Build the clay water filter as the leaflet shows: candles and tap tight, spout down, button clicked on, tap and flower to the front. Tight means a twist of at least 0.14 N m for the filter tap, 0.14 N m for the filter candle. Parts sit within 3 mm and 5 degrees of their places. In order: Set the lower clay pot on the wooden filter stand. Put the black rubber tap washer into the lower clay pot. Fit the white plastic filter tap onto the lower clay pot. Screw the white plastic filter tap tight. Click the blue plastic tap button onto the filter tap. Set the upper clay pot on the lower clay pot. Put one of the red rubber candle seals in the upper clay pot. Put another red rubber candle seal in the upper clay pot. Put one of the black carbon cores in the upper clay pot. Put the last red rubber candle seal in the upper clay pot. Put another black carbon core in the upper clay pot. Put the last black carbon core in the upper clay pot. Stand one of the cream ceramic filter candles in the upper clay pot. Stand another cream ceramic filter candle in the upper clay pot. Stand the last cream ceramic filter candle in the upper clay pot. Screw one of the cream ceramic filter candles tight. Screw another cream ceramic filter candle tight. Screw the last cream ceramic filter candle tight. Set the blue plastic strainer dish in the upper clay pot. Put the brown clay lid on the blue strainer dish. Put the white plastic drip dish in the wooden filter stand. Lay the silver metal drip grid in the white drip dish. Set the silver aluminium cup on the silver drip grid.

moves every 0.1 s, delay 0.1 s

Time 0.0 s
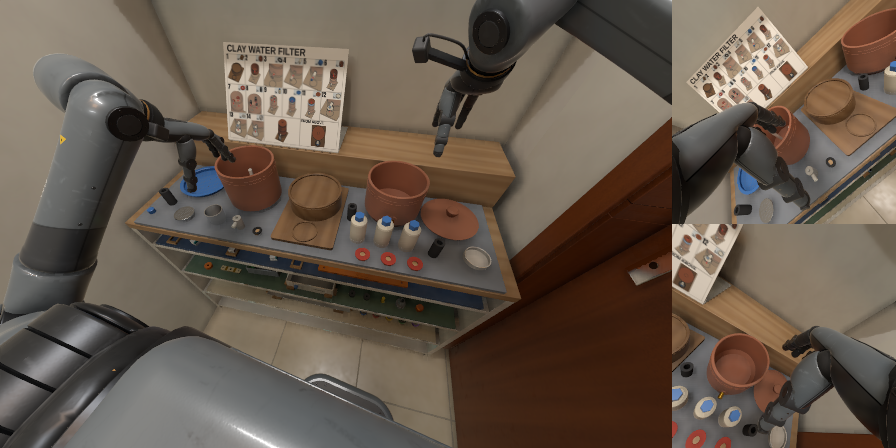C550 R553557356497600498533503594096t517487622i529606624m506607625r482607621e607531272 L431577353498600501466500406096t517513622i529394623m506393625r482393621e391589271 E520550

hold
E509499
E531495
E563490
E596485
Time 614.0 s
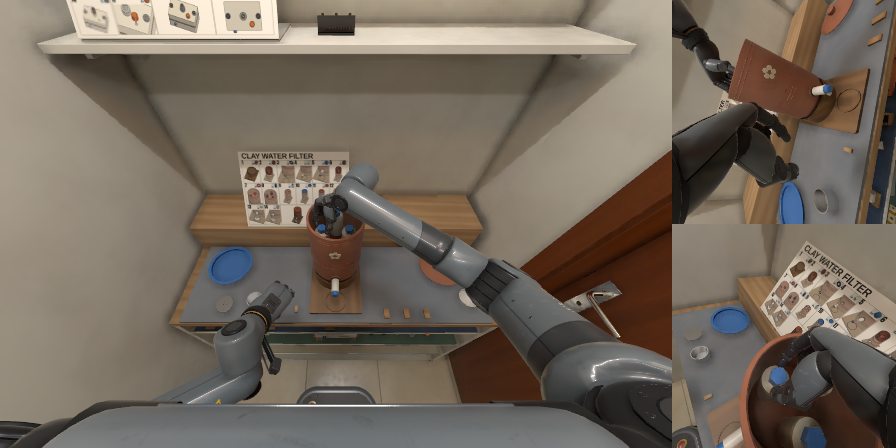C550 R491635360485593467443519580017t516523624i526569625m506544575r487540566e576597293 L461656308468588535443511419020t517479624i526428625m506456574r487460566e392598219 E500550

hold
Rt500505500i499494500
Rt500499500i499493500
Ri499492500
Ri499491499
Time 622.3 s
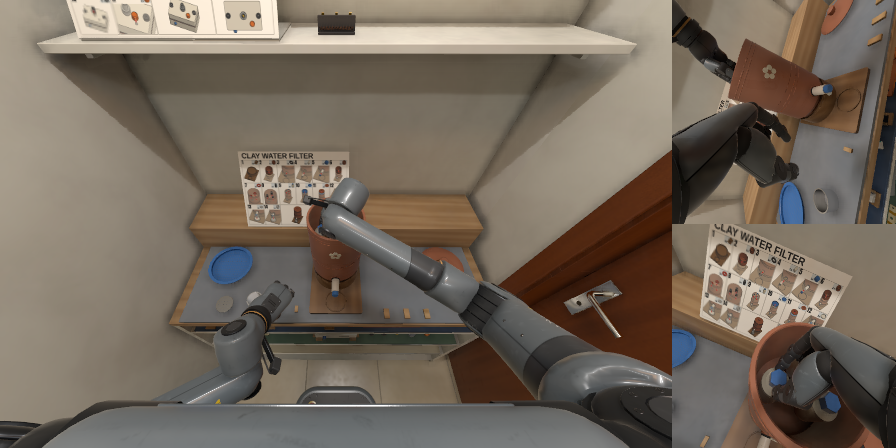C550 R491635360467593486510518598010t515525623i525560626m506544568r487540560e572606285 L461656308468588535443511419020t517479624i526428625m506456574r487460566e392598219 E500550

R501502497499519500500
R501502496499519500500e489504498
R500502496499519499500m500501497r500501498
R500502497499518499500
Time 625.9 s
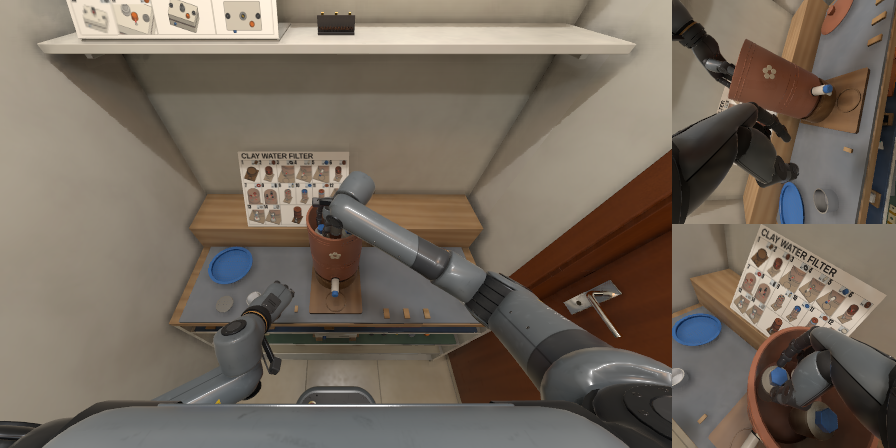C550 R491636360477593473467519592017t517523624i526569625m506544574r487540567e576601289 L461656308468588535443511419020t517479624i526428625m506456574r487460566e392598219 E500550

R499499501500483500500
R499500501500486501500
R500500501500490501500
R500499500500495500500
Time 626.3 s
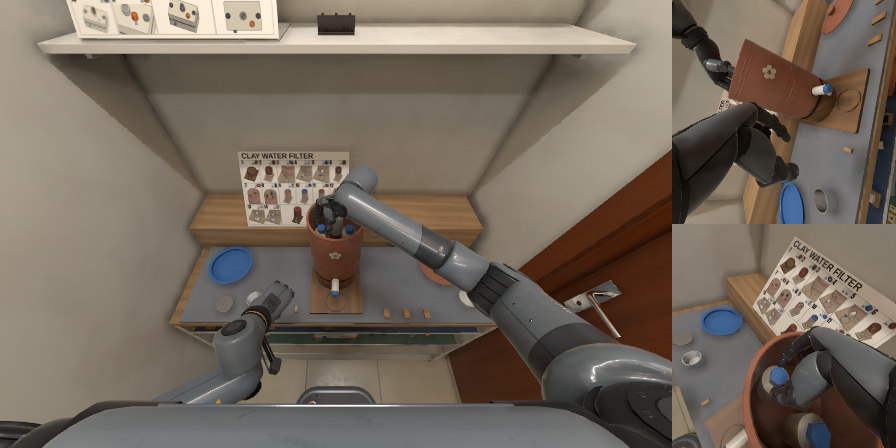C550 R491636360483593468448519583017t517523624i526569625m506544574r487540567e577598292 L461656308468588535443511419020t517479624i526428625m506456574r487460566e392598219 E500550

hold
hold
Rt500503500i499496500
Rt500505500i499494500
Ri499494500
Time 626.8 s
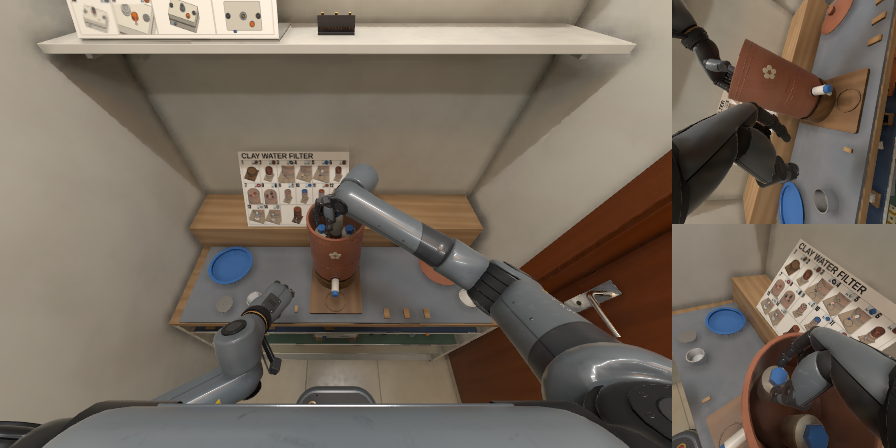C550 R491635360484593468447519582015t517524624i525568625m506544574r487540567e577597292 L461656308468588535443511419020t517479624i526428625m506456574r487460566e392598219 E500550

Rt500504500i499494500
Rt500499500i499492499
Ri499491499
Ri499490499
R501501499499504500500
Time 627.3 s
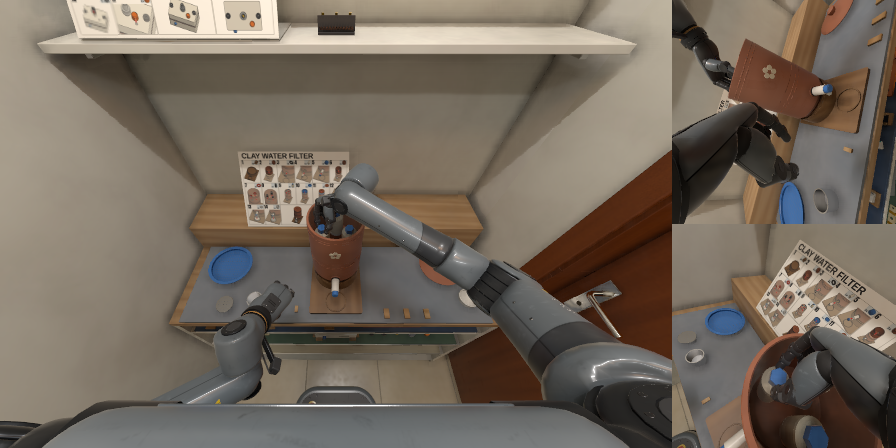C550 R491635360484593468447519583012t516524624i525562626m506544574r487540567e577597292 L461656308468588535443511419020t517479624i526428625m506456574r487460566e392598219 E500550

R502502498499509500500t501505499i500493498
R503502497500514500500t501511498i499489496m500500499r500500498
R503502497500517499500t502516496i499484493m500500497r500500497e502506493
R502502497499518499500t502517496i498481493
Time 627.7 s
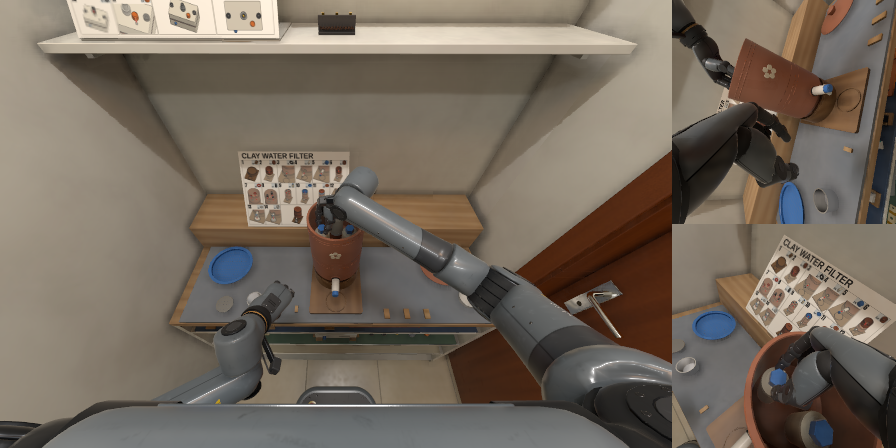C550 R491635360477593472463518591010t515526623i525561626m506544573r487540565e577600290 L461656308468588535443511419020t517479624i526428625m506456574r487460566e392598219 E500550

R502502498499519499500t503516496m500500497r500500497
R502502498499519500500m500500497r500500497
R502502497499519500500t505516496m500500497r500500497
R502502497499519499500m500500497r500500497
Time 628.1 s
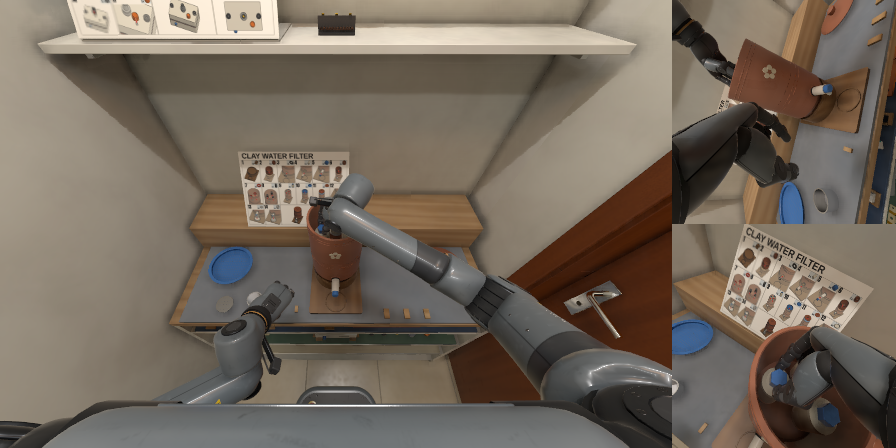C550 R491635360470593479491519598009t514526623i525560626m506544569r487540562e576604287 L461657308468588535443511419020t517479624i526428625m506456574r487460566e392598219 E500550

R502502497499518499500
R501503497499519499500m500500497r500501497
R501503497499519499500
R501503497499518500500
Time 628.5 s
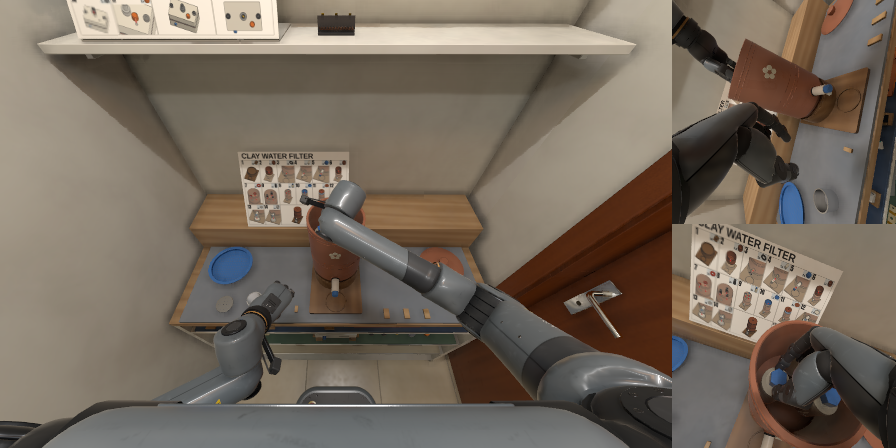C550 R491635359466593489518518597010t515526623i525560626m506544566r487541558e571607284 L461656308468588535443511419020t517479624i526428625m506456574r487460566e392598219 E500550

R500503497499519500500m500501498r500501498
R500502497499519499500
R500502497498518499500e487502500
R500503497498515500500e490501501
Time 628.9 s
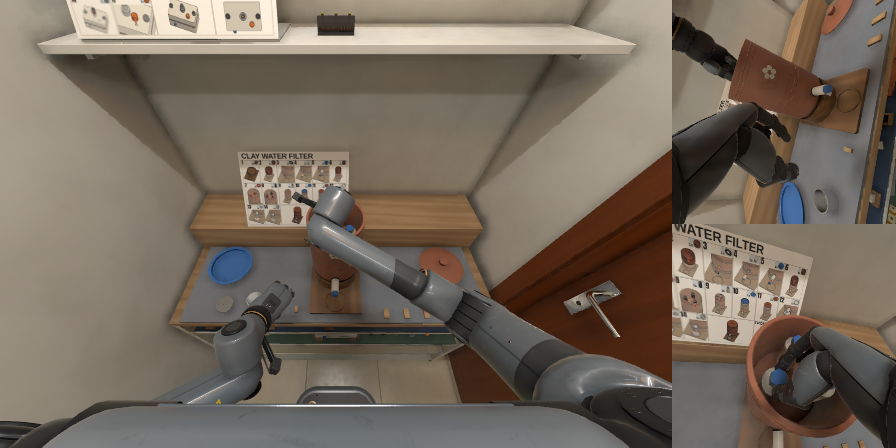C550 R491635359464593498544519588010t515526623i525560626m506545564r487542556e566609283 L461657308468588535443511419020t517479624i526428625m506456574r487460566e392598219 E500550

R500503498499511500500
hold
hold
Rt504512498i499486495m500500499r500501500
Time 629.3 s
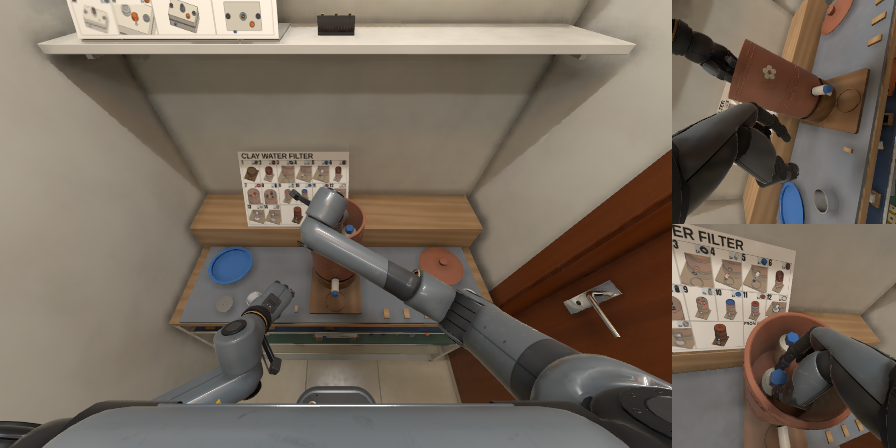C550 R491635359464593502552518583011t515525624i525560626m506545564r486543556e564609283 L461656308468588535443511419020t517479624i526428625m506456574r487460566e392598219 E500550

Rt501504499i499495498m500500499
Rt500499500i500501500m500500501r500499500
Rt500499500i500502500m500500501r500499500
R500502499t500498500i500502500
R500502499t500498500i500502500
Rt501495500i501507500m500500501r500500502
Ri501511499m500499505r500499505
Rt502499500m500500506r500498506
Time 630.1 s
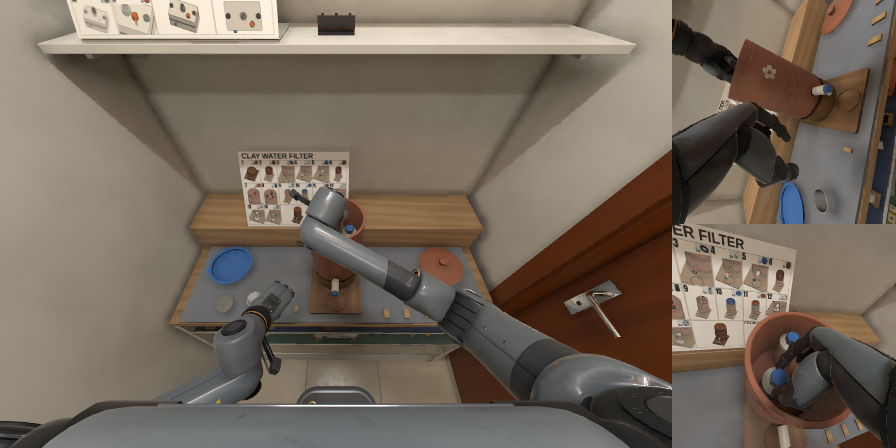C550 R491636359464593501552519583017t515521624i525566626m506545565r487541557e564609283 L461656308468588535443511419020t517479624i526428625m506456574r487460566e392598219 E500550

Rt501502500i500504499m500500506r500499506
Rt501503500i500498500m500500506r500500505
R500500500500496500500r500500504
R500500501500491500500
